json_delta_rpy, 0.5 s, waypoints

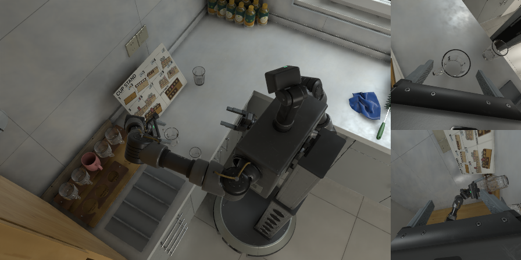R 342 -84 195, 90 39 20, 12 21 -97, 110. L 561 140 106, -37 -54 -76, -83 56 0, 103. Base. Camera -80 587 1468, 34 -35 -87, -78 -63 -5

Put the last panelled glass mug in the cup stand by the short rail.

{"right": {"position": {"x": 0.0, "y": -0.1, "z": 0.0}}, "left": {"position": {"x": -16.5, "y": -24.7, "z": -32.8}, "rotation": {"roll": 0.1, "pitch": 0.1, "yaw": 0.0}}}
